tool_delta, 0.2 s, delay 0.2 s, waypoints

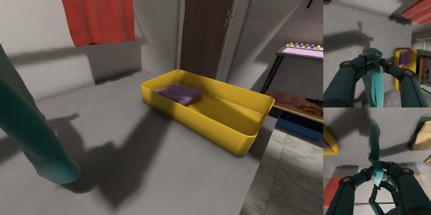R -162 -25 111, -37 85 37, -70 1 -71, 3, tips 0 -10 143, 12 9 145, -12 10 145. L -264 -25 208, 6 89 46, 68 -37 63, 6, tips 0 13 144, 12 -11 146, -12 -10 144. Base. Head -46 35. Camera 1052, 0 57 82, 100 0 0

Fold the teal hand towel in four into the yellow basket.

R500500499500500500497t500509496i500493497m500493497 L500500501500500500494t500489495i500507497m500506498 B497494500
